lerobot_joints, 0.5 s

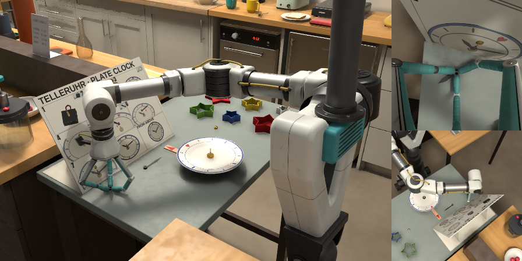R joints 87 1 -87 63 -98 89 -18, 567 153 -20, 0 0 -100, -17 -99 0, 8, tips 0 -11 166, 9 5 167, -10 5 167. Torso joints 292. Camera -254 684 728, 59 -64 -49, -74 -67 -1
{"j1.pos": 87.4, "j2.pos": 1.0, "j3.pos": -86.8, "j4.pos": 63.4, "j5.pos": -98.3, "j6.pos": 89.4, "j7.pos": -18.2, "grip.pos": 5, "thumb_x.pos": 0.0, "thumb_y.pos": -10.5, "thumb_z.pos": 165.9, "index_x.pos": 8.9, "index_y.pos": 4.6, "index_z.pos": 166.6, "middle_x.pos": -9.8, "middle_y.pos": 5.5, "middle_z.pos": 166.7, "t1.pos": 292.0}

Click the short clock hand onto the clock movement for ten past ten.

{"j1.pos": 92.3, "j2.pos": 6.4, "j3.pos": -83.5, "j4.pos": 71.9, "j5.pos": -94.6, "j6.pos": 95.0, "j7.pos": -6.8, "grip.pos": 0, "thumb_x.pos": 0.0, "thumb_y.pos": -9.2, "thumb_z.pos": 165.8, "index_x.pos": 5.5, "index_y.pos": 3.1, "index_z.pos": 164.8, "middle_x.pos": -5.2, "middle_y.pos": 3.0, "middle_z.pos": 164.8, "t1.pos": 292.1}
